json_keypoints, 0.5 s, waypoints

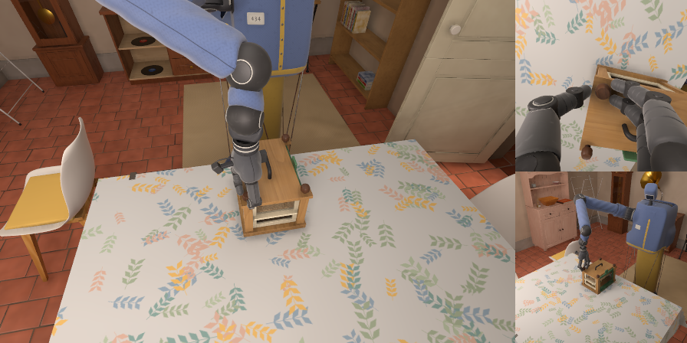R 831 -178 198, 0 0 -100, -98 -18 0, 32, tips 0 -28 176, 15 26 178, -15 26 178. Base. Camera 1288 -224 785, -67 11 -73, 16 99 0
{"arm": {"points": [831.7, -177.7, 317.7, 856.8, -173.6, 197.5, 805.8, -182.9, 197.8], "thumb": [0.0, -28.4, 176.5], "index": [15.2, 26.0, 178.3], "middle": [-15.2, 25.9, 177.8]}, "base": [0.0, 0.0, 0.000]}

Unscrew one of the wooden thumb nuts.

{"arm": {"points": [831.4, -180.9, 317.3, 848.8, -200.7, 197.4, 813.6, -162.4, 197.3], "thumb": [0.0, -28.5, 176.4], "index": [15.2, 25.9, 178.4], "middle": [-15.2, 26.2, 177.9]}, "base": [0.1, 0.1, 0.000]}
